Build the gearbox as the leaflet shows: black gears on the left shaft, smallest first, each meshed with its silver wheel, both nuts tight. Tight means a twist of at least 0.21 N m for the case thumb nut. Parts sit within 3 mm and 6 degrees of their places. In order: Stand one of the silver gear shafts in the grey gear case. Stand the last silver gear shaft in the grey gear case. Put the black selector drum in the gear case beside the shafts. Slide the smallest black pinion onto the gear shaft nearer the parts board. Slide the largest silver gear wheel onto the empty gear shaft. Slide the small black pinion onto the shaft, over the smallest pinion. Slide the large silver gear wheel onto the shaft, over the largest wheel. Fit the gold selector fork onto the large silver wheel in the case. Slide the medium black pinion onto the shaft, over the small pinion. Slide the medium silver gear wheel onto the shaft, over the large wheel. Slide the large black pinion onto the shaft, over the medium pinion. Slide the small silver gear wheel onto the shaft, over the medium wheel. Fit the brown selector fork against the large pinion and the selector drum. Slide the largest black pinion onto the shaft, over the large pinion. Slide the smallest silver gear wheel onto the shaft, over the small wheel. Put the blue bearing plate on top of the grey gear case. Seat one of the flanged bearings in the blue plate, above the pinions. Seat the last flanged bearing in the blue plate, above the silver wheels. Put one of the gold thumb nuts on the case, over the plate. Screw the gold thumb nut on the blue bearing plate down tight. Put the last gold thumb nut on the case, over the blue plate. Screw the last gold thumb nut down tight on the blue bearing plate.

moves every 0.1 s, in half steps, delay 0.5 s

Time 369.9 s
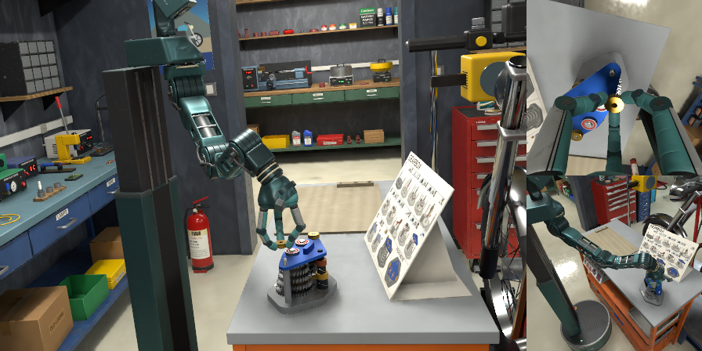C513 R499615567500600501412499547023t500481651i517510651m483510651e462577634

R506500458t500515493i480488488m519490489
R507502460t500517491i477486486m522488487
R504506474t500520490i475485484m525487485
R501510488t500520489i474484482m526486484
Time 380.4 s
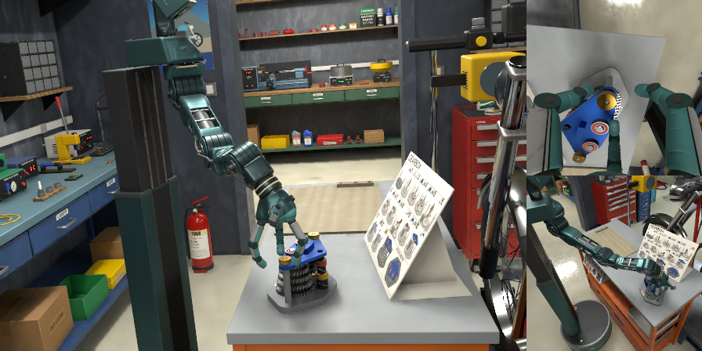C513 R499621558500600500417499556071t500457653i538522652m462522652e462569630

R483504554
R476504564
R477502535
R482500497
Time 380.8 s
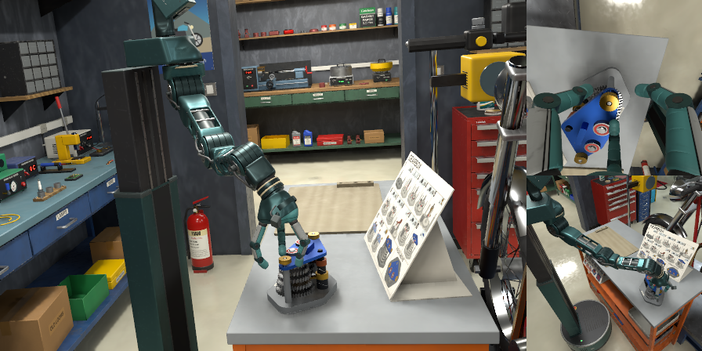C513 R499621558500600500417500556072t500456653i538522652m462522653e463569630

R495500466
R501502451
R476500455
R451500469
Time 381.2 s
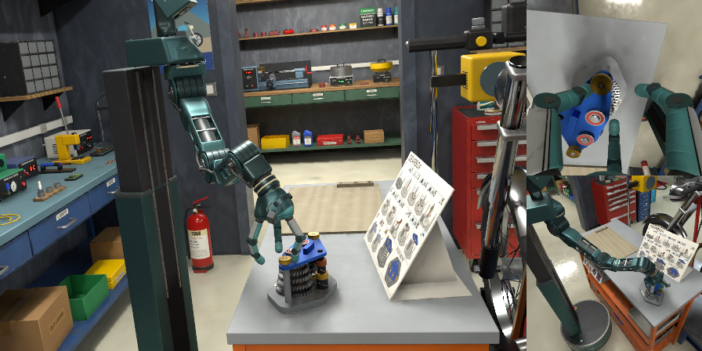C513 R496621567500600500417500556071t500456653i538522652m462522653e460583637

R448500477t500506499
R469496482t500511499
R532492494t500510499
R578494505t500502500
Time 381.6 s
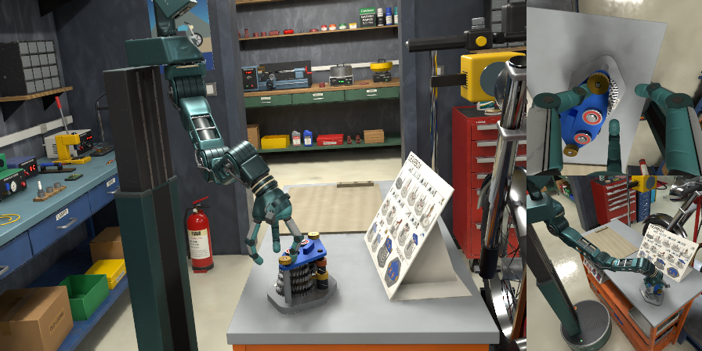C513 R496621564500600501416500554072t500454653i538522652m462522653e460578634

R558500530t500499500
R507502555t500498500
R477500562
R471498533
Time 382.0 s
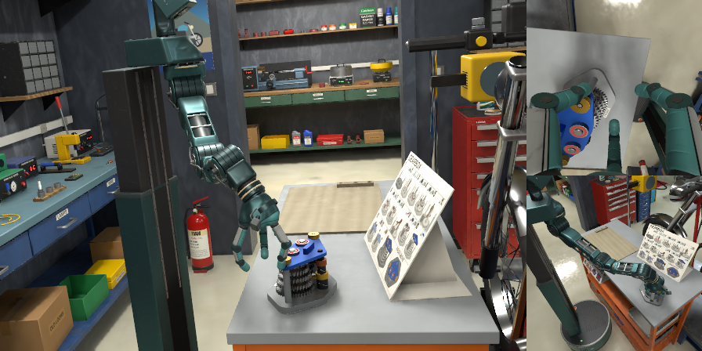C513 R488621558500600501417500556072t500455652i538522652m462522653e456575631

R476500495
R495504466
R499504450
R475502452t500497501
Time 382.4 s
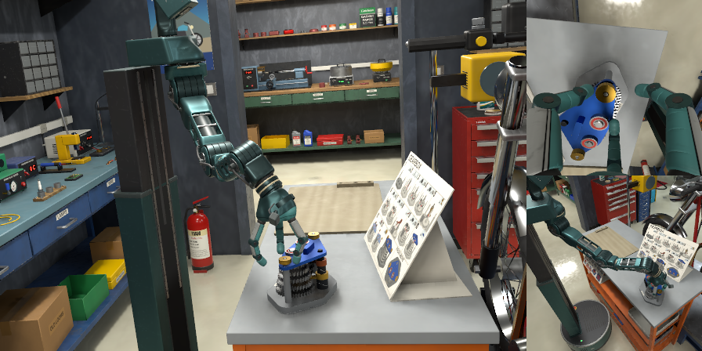C513 R497621563499600500417499556071t500457652i538522652m462522653e461578634

R444502464
R444502474t500506500
R470500483t500511499
R535496496
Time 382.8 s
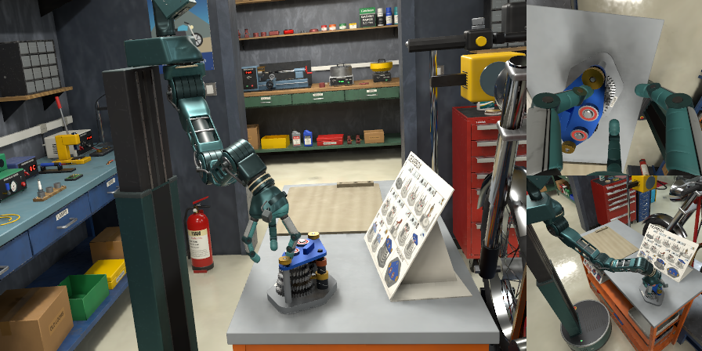C513 R495621567500600501416500554070t500458652i538522652m462522653e459581635

R579500508t500501500
R559502531
R509504556t500499500
R475502561
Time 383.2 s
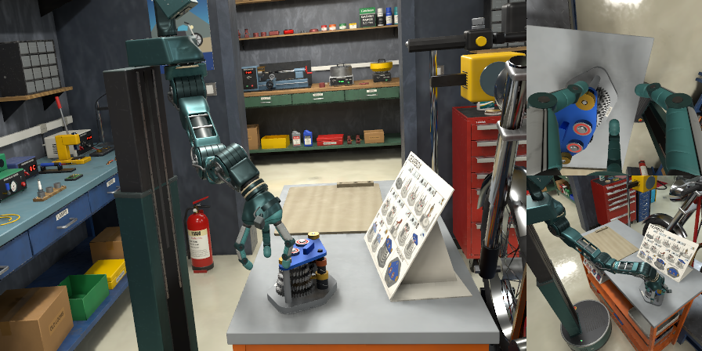C513 R488621558500600501417499555074t500451653i538522652m462522653e456576631

R470498530
R479498495
R498500466
R499500450
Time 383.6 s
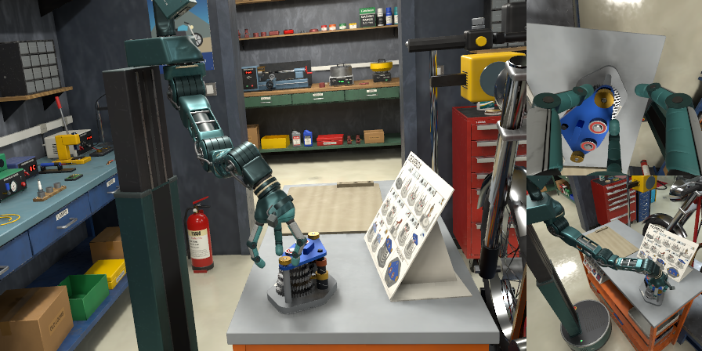C513 R498621560500600500417499556071t500456652i538522652m462522653e461573632

R474500454
R448500467
R446500476t500507500
R472500484t500512499
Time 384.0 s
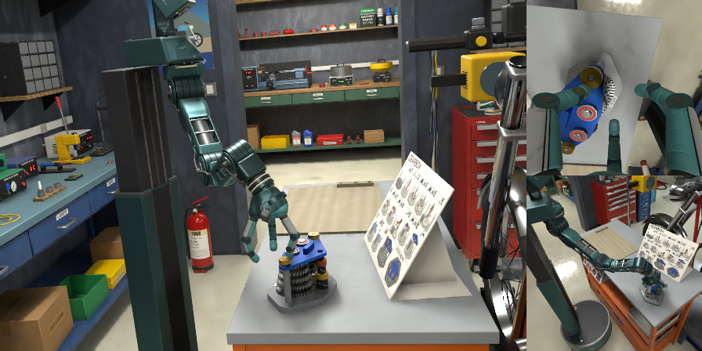C513 R494621568500600500417500555072t500455652i538522652m462522653e459583637

R537494497t500508499
R579494510t500501500
R555498533
R506502559t500499500
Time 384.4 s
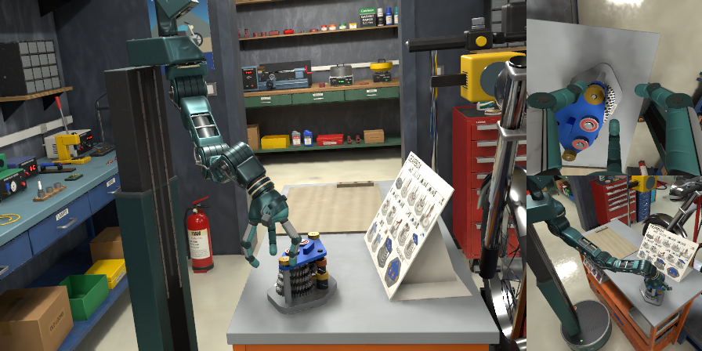C513 R492621560500600500416500555078t500446653i538522652m462522653e458576632

R475498558
R471496526
R479500487
R498504462
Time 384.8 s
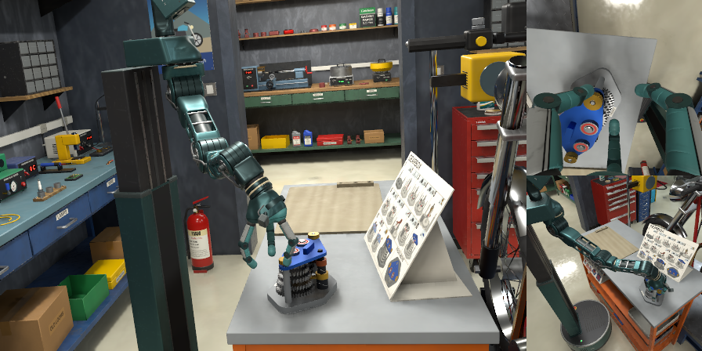C513 R495620558500600500417500556070t500457652i538522652m462522653e460572630

R498504449
R471506454t500496501
R444506464
R446506473t500506500
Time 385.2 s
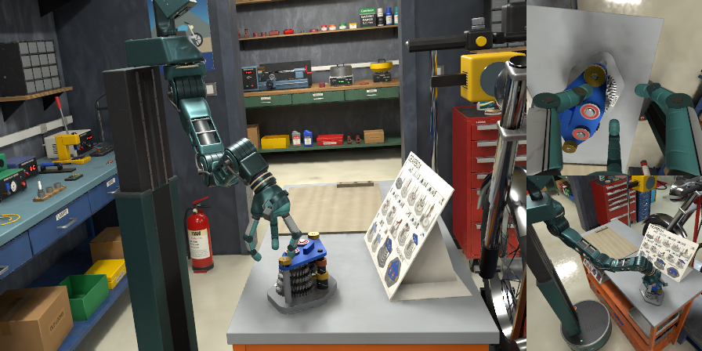C513 R494620568500600499417500556071t500456652i538522652m462522653e459583637

R479502482t500511499
R548498495
R583500511t500501500
R555502537
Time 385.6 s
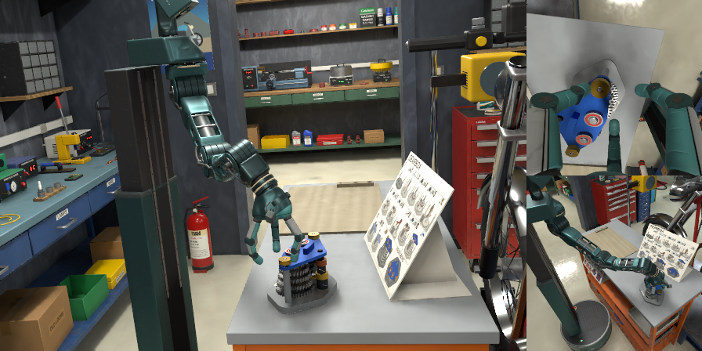C513 R495620562500600500416500554075t500449653i538522652m462522653e459576633

R503502557
R473502557
R468500526
R479500492
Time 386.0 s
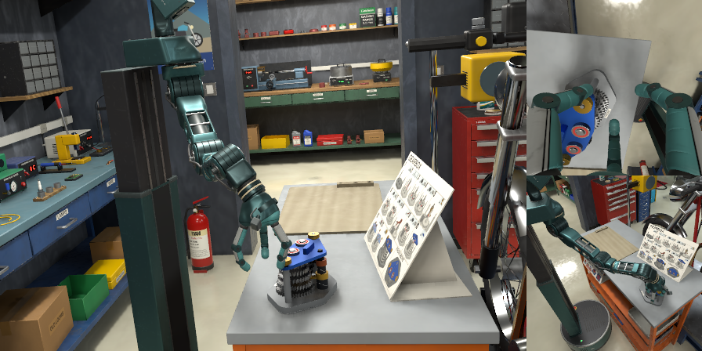C513 R491621557500600501417500556071t500456652i538522652m462522653e458572630

R499502464
R498502452
R470500456t500498500
R446500468
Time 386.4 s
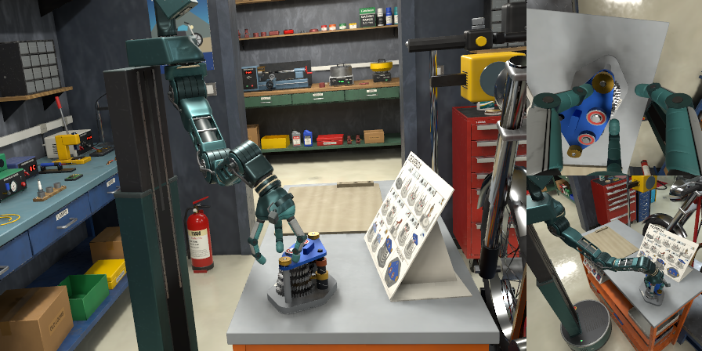C513 R496621567500600500417500556071t500456653i538522652m462522653e460582637

R448500477t500506499
R479498485t500510499
R545494496
R580496509t500501500
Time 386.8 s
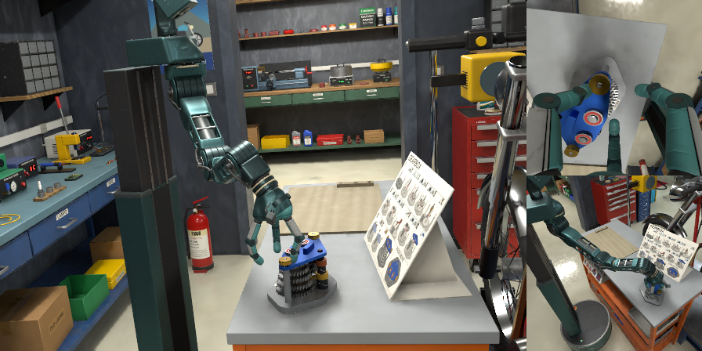C513 R496621564500600500416500554072t500454653i538522652m462522653e460577634

R552500533
R503502557
R474500560
R469498529
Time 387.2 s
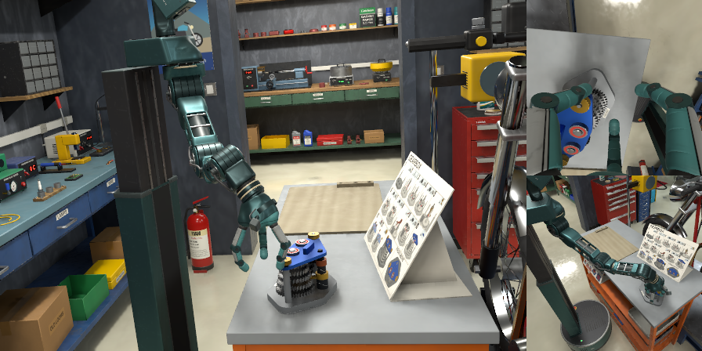C513 R488621558500600501417500556071t500455652i538522652m462522653e456574630

R479500492
R499504464t500499500
R501504451
R473502456t500496501
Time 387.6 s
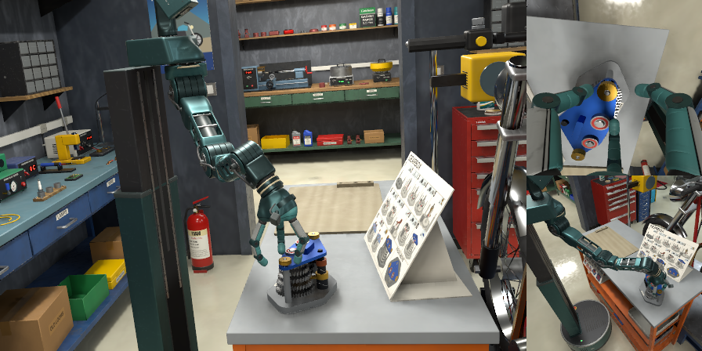C513 R498621564500600500417500556071t500456652i538522652m462522653e461579635

R446502468
R446500476t500505500
R473498483t500511500
R538494495
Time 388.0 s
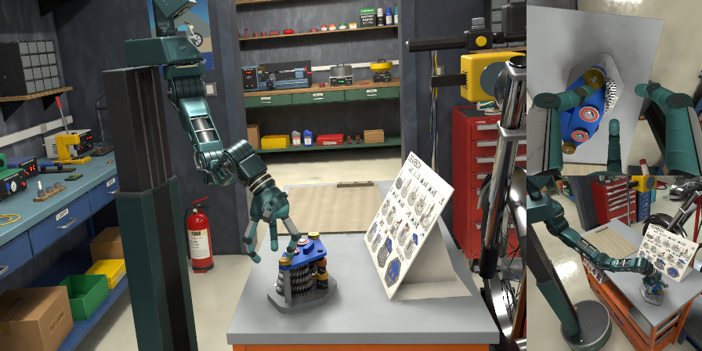C513 R495621566500600501416500555069t500459652i538522652m462522653e460580635

R579498503t500502500
R562500503t500499499
R523502499
Rt500499500
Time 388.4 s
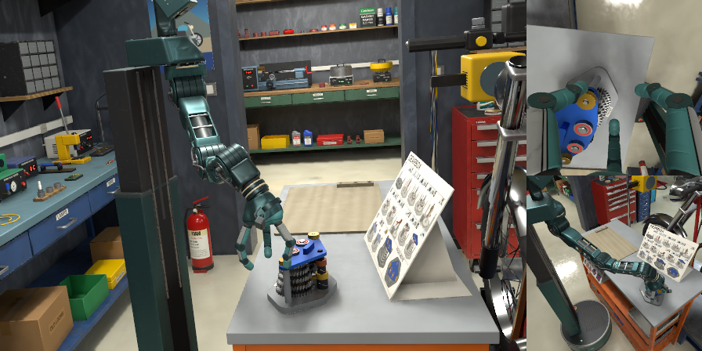C513 R489621558500600501417500555074t500451653i538522652m462522653e456576631

hold
hold
hold
hold
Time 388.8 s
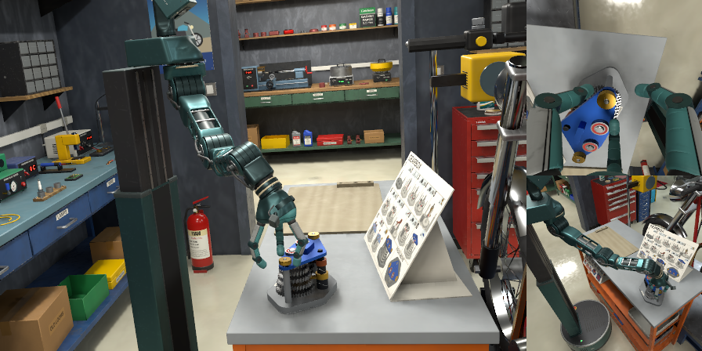C513 R499621558499600500417499556071t500456653i538522652m462522653e462569630

R503502500
R500500500
hold
hold
